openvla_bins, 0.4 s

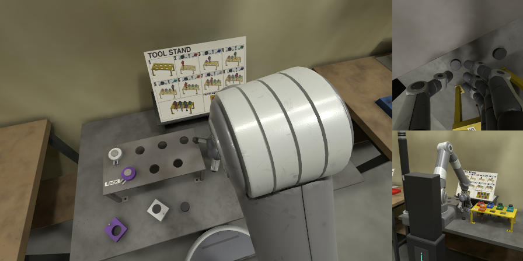R 88 126 803, 1 55 84, 24 -81 53, 22, tips 0 -23 175, 30 22 178, 0 23 178, -30 23 178. Base. Camera 839, 0 -54 -84

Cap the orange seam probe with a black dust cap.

128 132 135 129 138 144 40 128 128 128 128 128 128 128 128 128 128 128 128 128 128 128
